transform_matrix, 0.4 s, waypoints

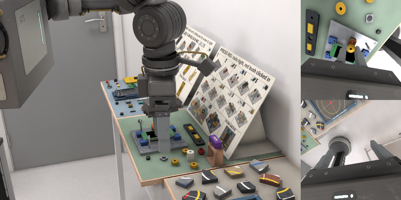R 488 -385 343, 0 0 -100, 0 -100 0, 110. L 474 159 60, 0 0 -100, -90 -44 0, 24. Base. Camera 495 -1078 699, -4 92 -39, 100 2 -5
right matrix: 1.000 0.000 0.000 0.488 0.000 -1.000 -0.001 -0.385 0.000 0.001 -1.000 0.343; gripper: 0.110
left matrix: 0.444 -0.896 -0.001 0.474 -0.896 -0.444 0.000 0.159 0.000 0.001 -1.000 0.060; gripper: 0.024
base: 0.000 0.000 0.000

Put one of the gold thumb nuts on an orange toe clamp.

right matrix: 1.000 0.000 0.001 0.488 0.000 -1.000 0.000 -0.385 0.001 0.000 -1.000 0.343
left matrix: -0.452 -0.892 -0.008 0.475 -0.892 0.452 -0.005 0.159 0.008 0.005 -1.000 0.060; gripper: 0.000
